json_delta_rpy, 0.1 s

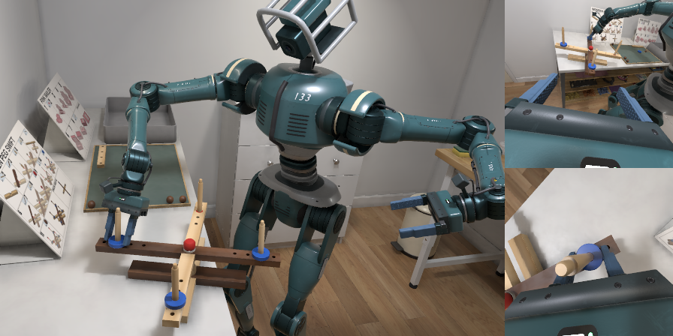R 584 -157 117, 45 19 -87, 38 -92 0, 46. L 209 426 302, 49 -79 -37, -85 -53 0, 110. Base. Camera 1080 637 796, -72 -54 -44, -64 76 10

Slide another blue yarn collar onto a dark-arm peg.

{"right": {"grip": 0.33}}
